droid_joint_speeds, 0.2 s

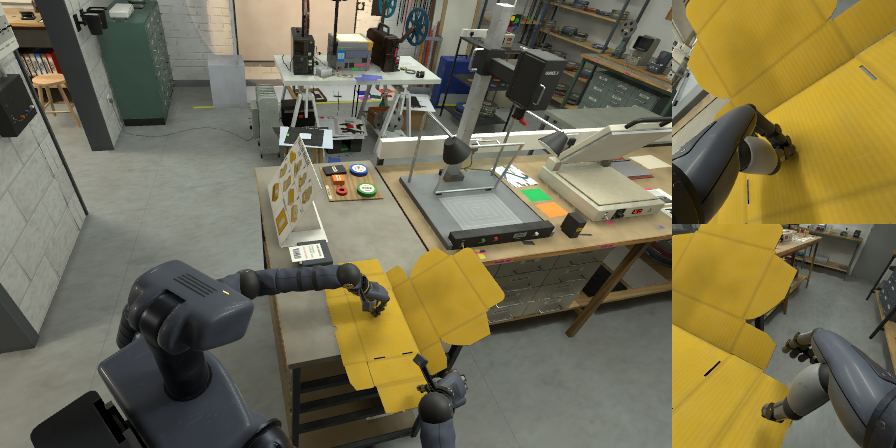R joints 23 63 -23 120 40 -62 78, 551 -298 908, 29 41 -86, 89 -45 9, 79, tips 15 0 124, 21 94 125, 4 94 125, -13 95 122, -27 94 107. L joints 63 11 -59 78 41 -73 26, 640 -28 877, 1 0 -100, -87 48 -1, 0, tips 14 -48 122, 22 -49 125, 7 -49 125, -12 -51 122, -27 -53 110. Torso joints 630. Base. Camera -61 -377 1860, 61 48 -63, 66 -75 8

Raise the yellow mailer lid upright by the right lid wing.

[0.08, 0.13, 0.09, -0.08, 0.26, 0.02, -0.14, 0.18, 0.000, 0.000, 0.000, 0.000, 0.000, 0.000, 0.000, 0.000, 0.000, 0.000, 0.000, 0.000, 0.000, 0.000, 0.000, 0.00, 0.00, 0.00, 0.00, 0.00, 0.00, 0.00, 1.00, 0.000, 0.000, 0.000, 0.000, 0.000, 0.000, 0.000, 0.000, 0.000, 0.000, 0.000, 0.000, 0.000, 0.000, 0.000, 0.000, 0.000, 0.000, 0.00]
